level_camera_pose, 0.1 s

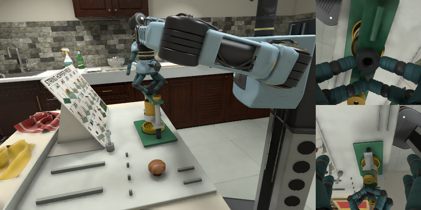R -78 136 854, 5 97 -25, 98 0 21, 112, tips 18 -66 131, 19 66 131, -19 66 131, -19 -66 131. L -46 202 700, 0 100 -1, -87 -1 -50, 25, tips 19 20 109, 19 -21 109, -19 -6 108, -19 5 108. Base. Camera 377, -1 34 94, 100 4 0
R481534463505597475598500521112t500500500i500500500m500500500r500500500 L489550425500600499413499450025t500500500i500500500m500500500r500500500 B500500500

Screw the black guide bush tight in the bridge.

L489550425500600500405500469010t500496498i500506497m500504497r500496497
